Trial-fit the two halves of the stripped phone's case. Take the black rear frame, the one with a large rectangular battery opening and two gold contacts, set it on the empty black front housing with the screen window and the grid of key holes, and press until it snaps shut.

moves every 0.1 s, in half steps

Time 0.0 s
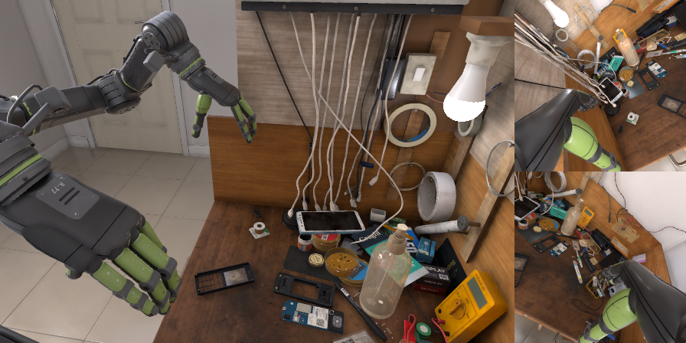C532 R461574308500600500599500485096t515488623i521606624m504606625r487607622l472604602e416545240 L481576402500600500401499516096t515512623i521394624m504394625r487393622l472396602e409569447

R498498498 L498498498
Lm500502500
Li498500500m500519499r500511501l500502501
Li496500500m500544485r500542494l502524507
Li495500500m501554462r502563467l506554496
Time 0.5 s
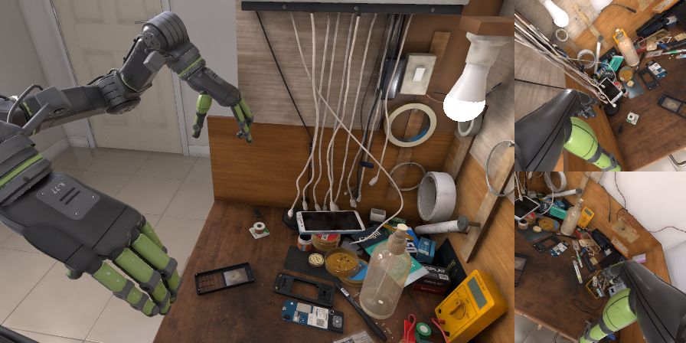C532 R461574308500600500599500485096t515488623i521606624m504606625r487607622l472604602e416545240 L481576402499600500401499515085t515512623i518395624m504430616r487425619l473413608e409569447

Lm502539457r503549448l507560468
Li498500500m502516471l505536455
Lm501503489l501509466
Lm500501494l500499485
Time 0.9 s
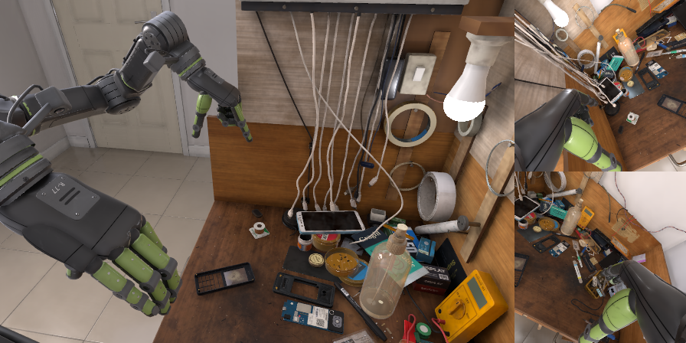C532 R461574308500600500599500485096t515488623i521606624m504606625r487607622l472604602e416545240 L481576402499600500401499515072t515512623i515395624m506456579r490461571l479462565e409569447

Lt500499500i500501500m500500495r500499495l500499494
L507504486t500488501i500511501
L520518467498502500500t500485501i500513501
L533534446498504500500t500487498i500515494
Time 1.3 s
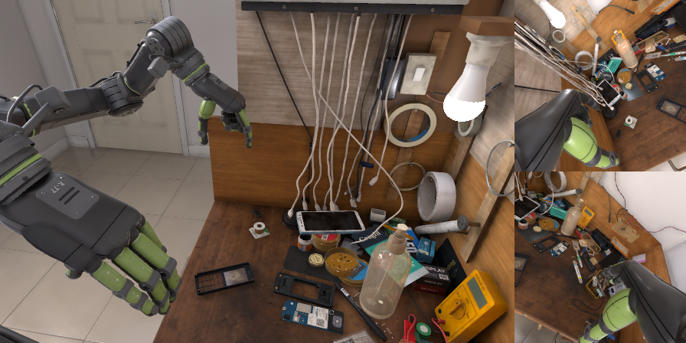C532 R461574308500600500599500485096t515488623i521606624m504606625r487607622l472604602e416545240 L483578399499600499401500516056t515502624i515405625m506456574r490460566l479461560e411570446

L542546432498506500500t500489492i500514486
L546554428496508500500t501488484i501512484
L544562428496506500500t501490485i500503492
L542562432496506500500t500496492i500502496
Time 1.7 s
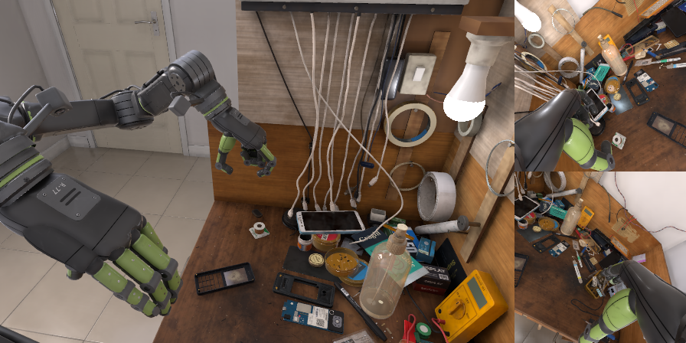C532 R461574308500600500599500485096t515488623i521606624m504606625r487607622l472604602e416545240 L493591384498600497402499521032t517486610i516421609m506456574r490460566l479461559e420576437

L540564436496506500500t499499499i500502499
L539568438496506500500t499496500i501506497m500500498r500500498l500500498
L537572440496506500500t500498499i500501500m500500499r500500499l501500500
L537574444496506500500t500500499i500498500m500500501r500500501l500500501
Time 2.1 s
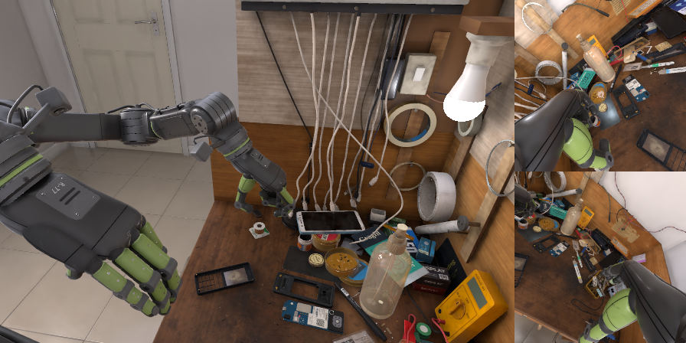C532 R461574308500600500599500485096t515488623i521606624m504606625r487607622l472604602e416545240 L504608369497600494403499526027t516482607i516424608m506456573r490460565l479461559e426583427

L535576446496506498500t500502499r500500501l500500501
L533578448496506498500m500500501
L531582452496506500500e514528457
L526574459
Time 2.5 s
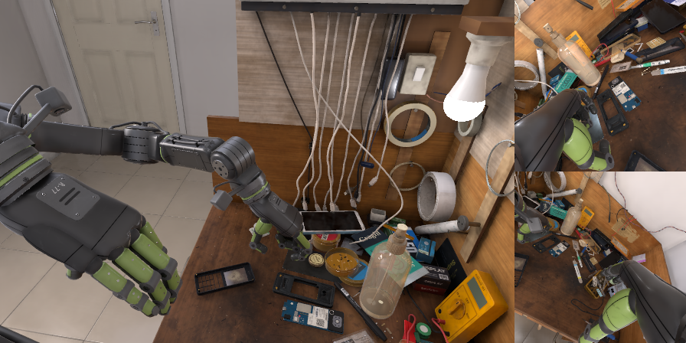C532 R461575308500600500599500485096t515488623i521606624m504606625r487607622l472604602e416545240 L511626358496600491405499531030t516484607i516422608m506456574r490460566l479461559e430590417

L520560469498502498500
L511536481
hold
hold
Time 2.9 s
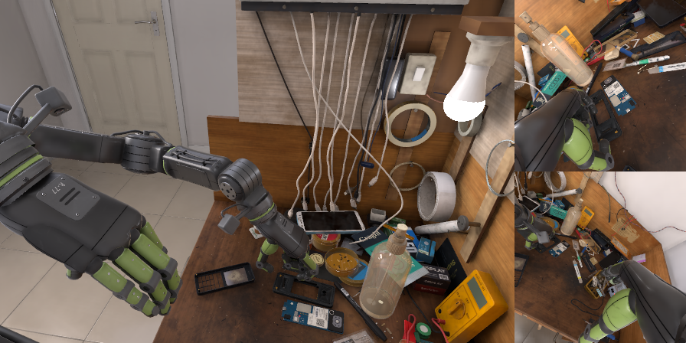C532 R461574308500600500599500485096t515488623i521606624m504606625r487607622l472604602e416545240 L514633354497600491405500531030t516484607i516422608m506456574r490460566l479461559e431593412

hold
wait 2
L496496498
L496494498
hold
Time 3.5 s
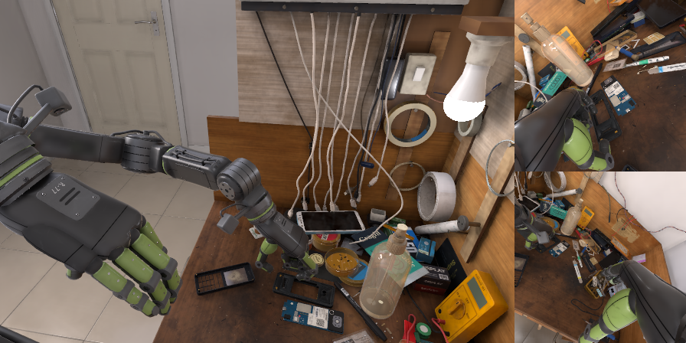C532 R461574308500600500599500485096t515488623i521606624m504606625r487607622l472604602e416545240 L513632354497600491405500531030t516484607i516422608m506456574r490460566l479461559e431593413

hold
hold
L498512500
L500526500
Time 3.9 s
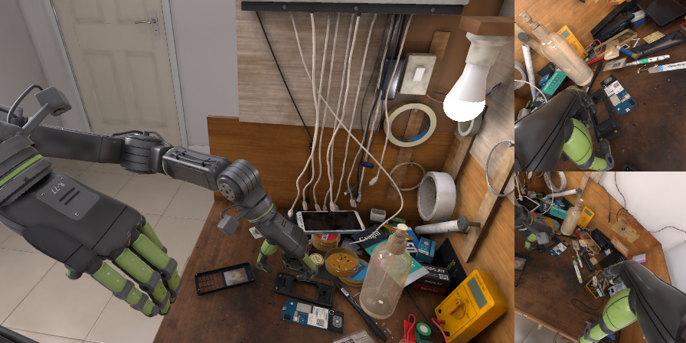C532 R461574308500600500599500485096t515488623i521606624m504606625r487607622l472604602e416545240 L513634355497600491405500531030t516484607i516422608m506456574r490460566l479461559e431594413

L498528498
L498522498
L498516498
L498508500
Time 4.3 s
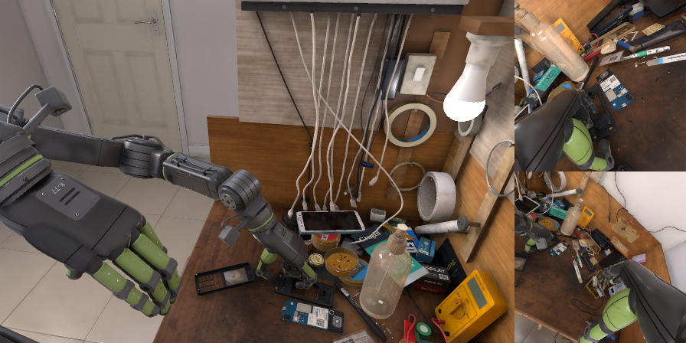C532 R461574308500600500599500485096t515488623i521606624m504606625r487607622l472604602e416545240 L513639354497600491405500531030t516484607i516422608m506456574r490460566l479461559e430596412

hold
L498498500
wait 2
Lt501496500i501505500
Lt501495500
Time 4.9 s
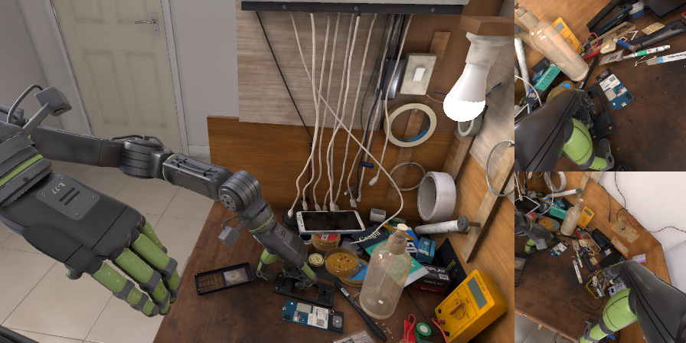C532 R461574308500600500599500485096t515488623i521606624m504606625r487607622l472604602e416545240 L513640355497600491405500531029t516483607i516423608m506456574r490460566l479461559e430596412

Li500505500
Lt500496500i500505500
Li500505500
Li500505500
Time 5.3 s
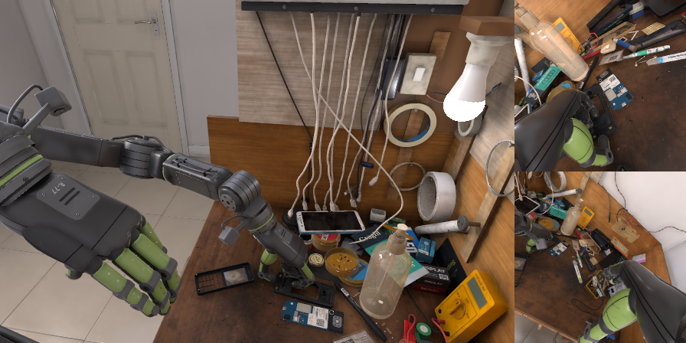C532 R461574308500600500599500485096t515488623i521606624m504606625r487607622l472604602e416545240 L513639355497600491405500531020t516478607i517430608m506456574r490460566l479461559e430596412

Lt500502499i500502499
Lt500499498i501503498m500500498r500500498l500500499
Lt501496499i501505499m500500497l500500498
L498498498t501494499m500500497r500500497l501500498
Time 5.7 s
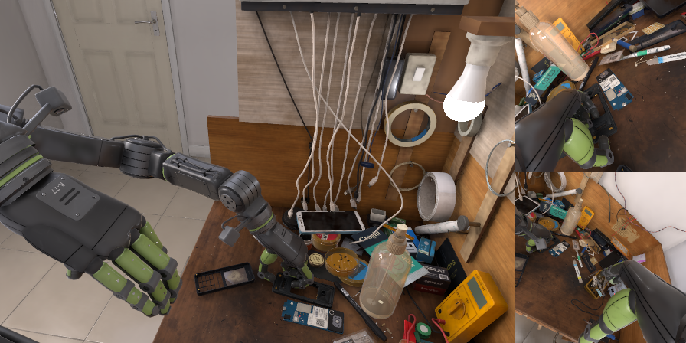C532 R461574308500600500599500485096t515488623i521606624m504606625r487607622l472604602e416545240 L513639355497600491405500531020t517479606i517431607m506456573r490460565l478461558e430596412

Li500505499m500500497l501499498
Lt500494498i501506498m500500497r500499498l500499498
Li501507497m500500497r500499498l500499498
L498498500
L498490500t500493497i501509496m500500498r500499498l500500498
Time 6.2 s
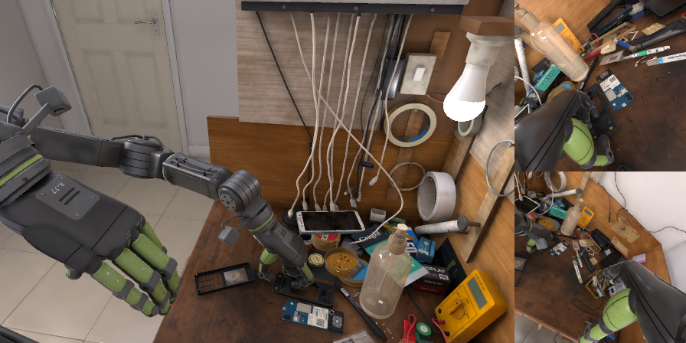C532 R461574308500600500599500485096t515488623i521606624m504606625r487607622l472604602e416545240 L513639354497600491405500531019t517478607i517431608m506456568r490459561l479460555e430596412

L494478500
L480466499500496500500t500491497i502510496m500500498r499499498
L464462500500492500500
L446466503498482500500t500490496i502511495r500500498l500499499
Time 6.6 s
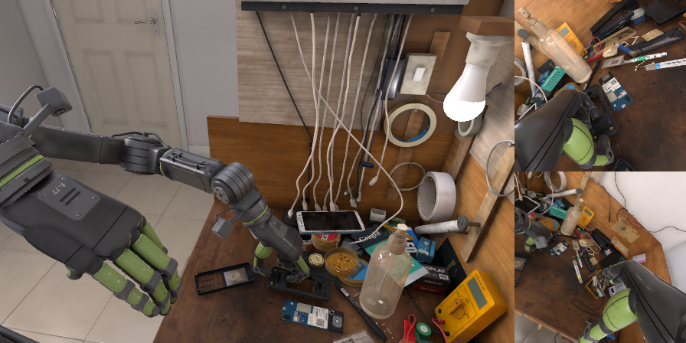C532 R461574308500600500599500485096t515488623i521606624m504606625r487607622l472604602e416545240 L510634354497600490404500528019t517478607i517431608m506456566r490458559l478460554e429595415

L434470504496472502500
L428478504496468502500t500489496i502512495m500499498r500499498l500499498
L426486502498468502500
L424494502498466502500t500488495i502513494e481506521
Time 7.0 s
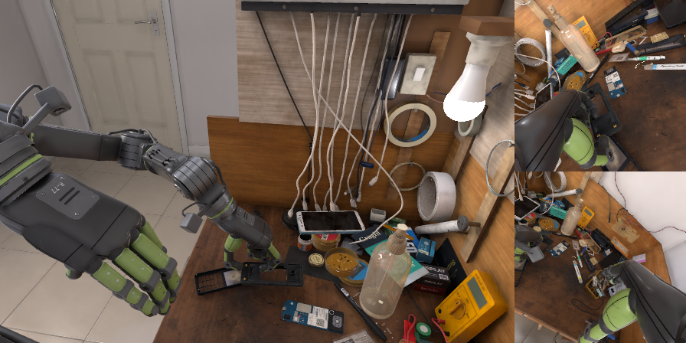C532 R461574308500600500599500485096t515488623i521606624m504606625r487607622l472604602e416545240 L495629355500599487400500506020t517478607i517431608m506455564r490457557l478459552e423597422

L424498502498466502500
L424502502498468504500
L426506502498470504500
L438506501498476502500
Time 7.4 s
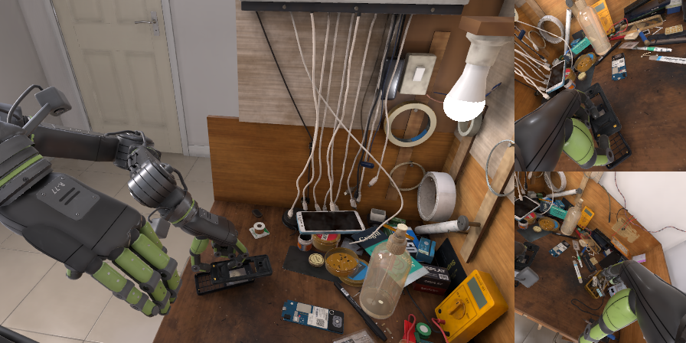C532 R461574308500600500599500485096t515488623i521606624m504606625r487607622l472604602e416545240 L479630356502599485402499482020t517478607i517431608m506455564r490457557l478458552e419600426

L452508499498484502500
L474506501500492502500
L490500499
hold
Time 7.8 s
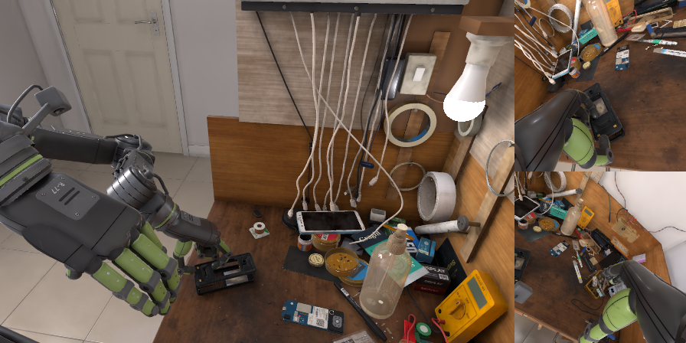C532 R461574308500600500599500485096t515488623i521606624m504606625r487607622l472604602e416545240 L473631356503599485403498474020t517478607i517431608m506455564r490457557l478458552e417602426

L498498498
hold
hold
L496506502498502502500
L496514504496502504500
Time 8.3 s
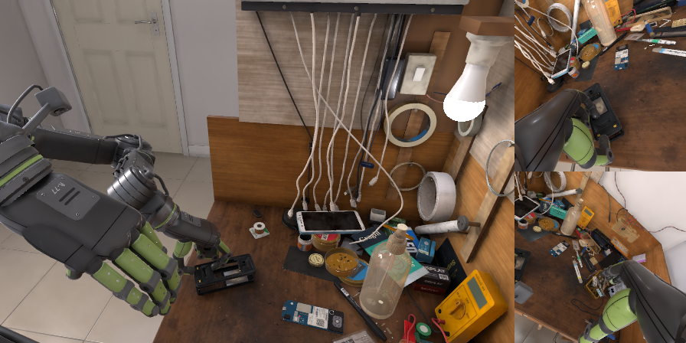C532 R461574308500600500599500485096t515488623i521606624m504606625r487607622l472604602e416545240 L472632356501599484403497475020t517478607i517431608m506455564r490457557l478458552e417602426

L496516504498502504500
L496514502
L498512500
L498508500
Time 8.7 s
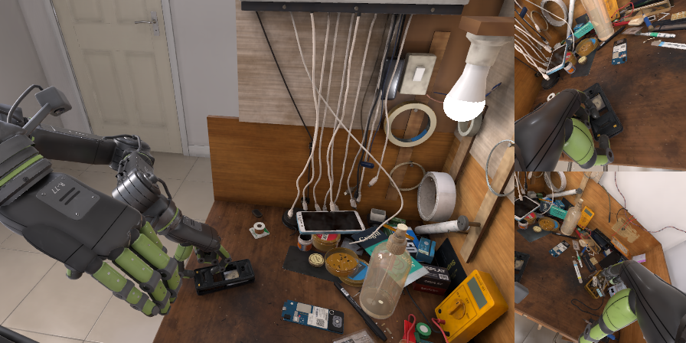C532 R461574308500600500599500485096t515488623i521606624m504606625r487607622l472604602e416545240 L472635357499599483403495476020t517478607i517431608m506455564r490457557l478458552e415603427

L498508500
L498508500
L498506498498500500500
L498508498
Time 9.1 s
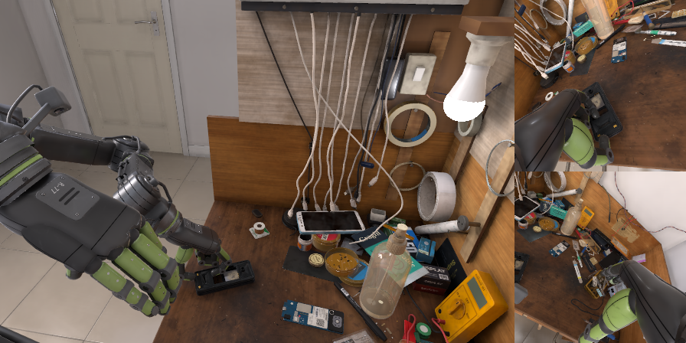C532 R461574308500600500599500485096t515488623i521606624m504606625r487607622l472604602e416545240 L472637357500598482403496476020t517478608i517431607m506455564r490457557l478458552e415604428

hold
L498504500
L498498500
L498494500
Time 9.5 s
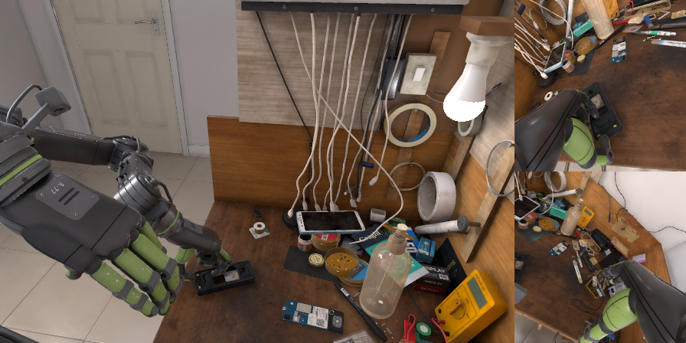C532 R461574308500600500599500485096t515488623i521606624m504606625r487607622l472604602e416545240 L472637357500598482403495476020t517478607i517431607m506455564r490457557l478458552e415604428

hold
hold
hold
L498494498t499493498i501507498m500500499r500500499
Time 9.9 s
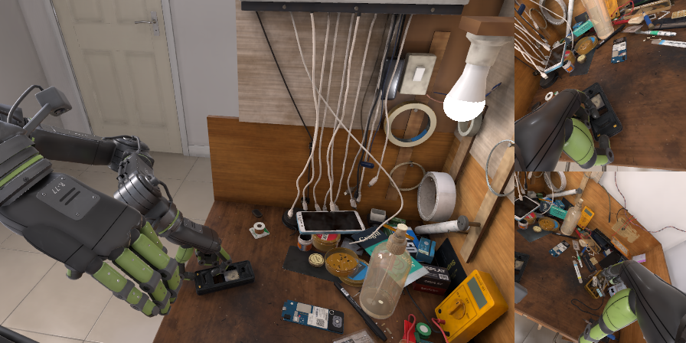C532 R461574308500600500599500485096t515488623i521606624m504606625r487607622l472604602e416545240 L472637357499598482403495476020t517478607i517431608m506455564r490457557l478458552e415604428

Lt500501500i500501500m500500501r500500499
L498488498t500502500i500498500m500500501r500500501
L498480500t500505500i500496499m500500501r500500501
L494462500t499506500i499491499m500501502r500501502l500500501
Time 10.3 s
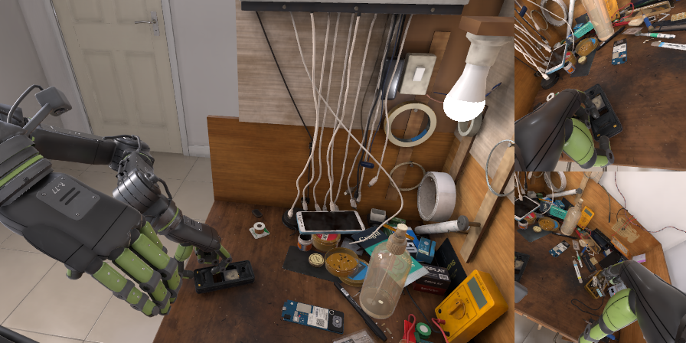C532 R461574308500600500599500485096t515488623i521606624m504606625r487607622l472604602e416545240 L472634357499598482403495476023t517480607i517429608m506455564r490457557l478458552e415603427

L488446501i499493500m500501505r500502503l500501504e516478501
L476434503m500500506r500501503
L466430506m500500506r500503504l501502505
L464442508m500500504r500502503
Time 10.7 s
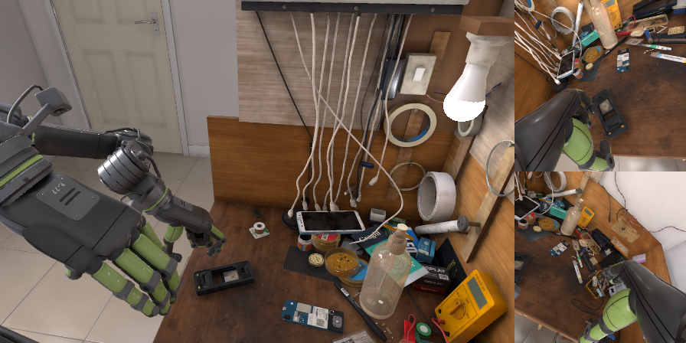C532 R461574308500600500599500485096t515488623i521606624m504606625r487607622l472604602e416545240 L467622358500598482403495476031t516485607i516423608m506456571r490460561l478460556e418598429

L468460506t500499500m500500503r500501503l501501503
L482480503m500500502
L494492500r500500502
Lr500499502l500500501
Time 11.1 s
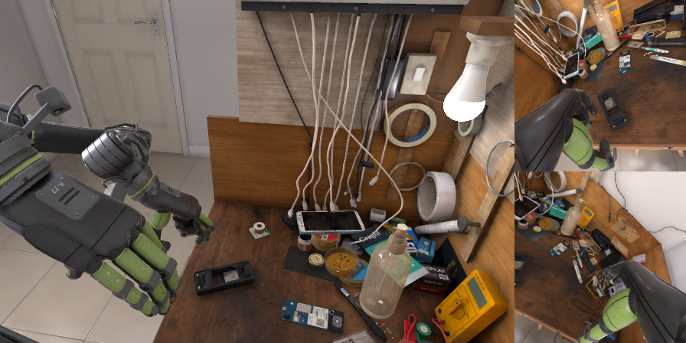C532 R461574308500600500599500485096t515488623i521606624m504606625r487607622l472604602e416545240 L463616359500598482403495476030t516484607i516422608m506456574r490461564l479461559e418597429

hold
hold
hold
hold
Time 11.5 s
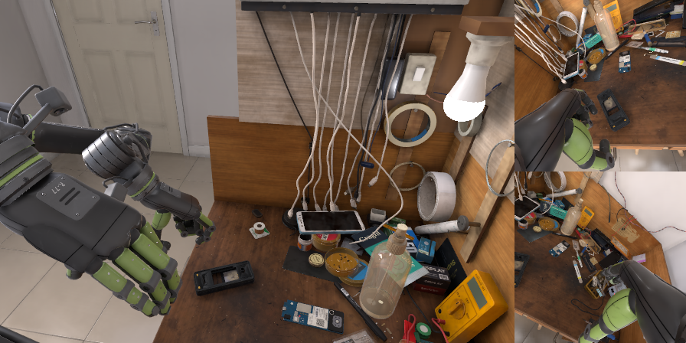C532 R461574308500600500599500485096t515488623i521606624m504606625r487607622l472604602e416545240 L463616359499598482403495476030t516484607i516422608m506456574r490460566l479461560e418597429

hold
hold
hold
hold
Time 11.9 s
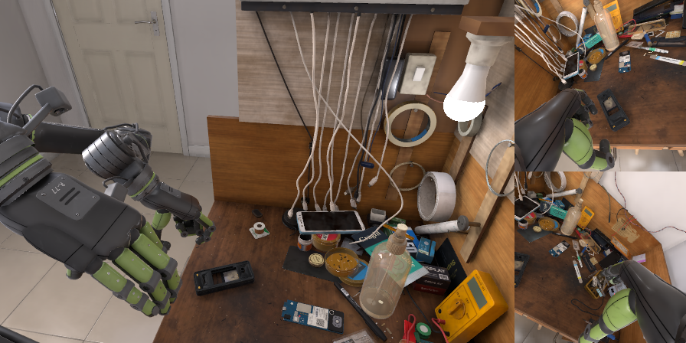C532 R461574308500600500599500485096t515488623i521606624m504606625r487607622l472604602e416545240 L463616359499598482403495476030t516484607i516422608m506456574r490460566l479461560e418597429

done
